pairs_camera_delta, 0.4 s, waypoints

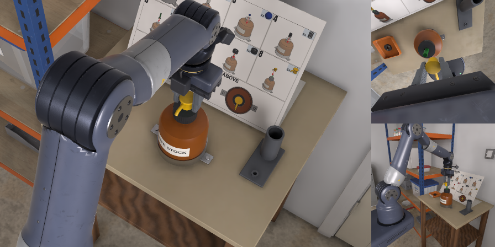R 3 -46 1161, -6 53 84, 84 48 -24, 32. Camera 1910, 6 -54 -84

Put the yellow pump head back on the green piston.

position x=+0 y=-23 z=+10 rotation rx=+0.3 ry=+0.0 rz=+0.0 grip=-13
